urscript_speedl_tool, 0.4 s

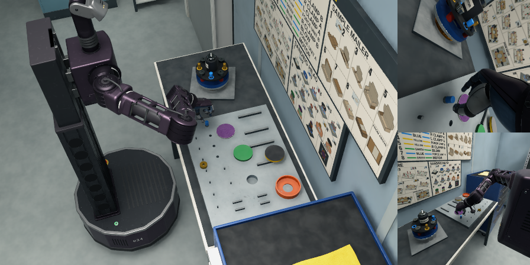R -69 1505 1278, 23 94 -25, 74 0 68, 18, tips 12 18 105, 13 61 105, 5 36 62, -8 34 55, -18 33 50. Base. Camera 1577, -5 78 62, 100 7 0

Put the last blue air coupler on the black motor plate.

speedl(in_tool([0.002, -0.002, 0.021, 0.00, 0.00, 0.00]), a=5)
rq_move(198)
set_thumb([0.000, 0.000, 0.000])
set_index([0.000, 0.000, 0.000])
set_middle([0.000, 0.000, 0.000])
set_ring([0.000, 0.000, 0.000])
set_little([0.000, 0.000, 0.000])
set_base([0.000, 0.000, 0.000])
